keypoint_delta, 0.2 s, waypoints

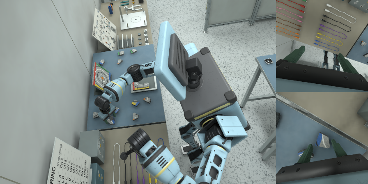R -383 1264 704, 0 100 0, -70 0 -71, 62. L -112 986 330, 1 100 0, -19 0 98, 110. Base. Camera 2158, -12 80 58, 99 15 0

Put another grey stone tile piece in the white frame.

R500508500500500500500500500 L500500500
